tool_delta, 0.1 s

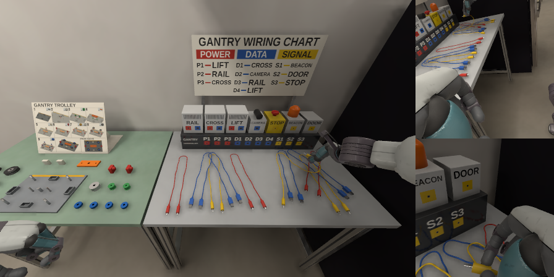R 502 502 508, -27 89 37, 82 1 57, 0, tips 22 43 133, 29 69 136, 9 56 78. L -413 462 92, 13 97 -22, -86 0 -51, 11, tips 24 -36 133, 26 -81 135, 8 -54 93. Base. Head 0 37. Camera 605, 0 60 80, 100 0 0

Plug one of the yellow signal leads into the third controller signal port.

R495530512487497526500t503519490i502482488m500500500 L500500500500500500499t500500500i500500500m500500500 B500500500 E499500
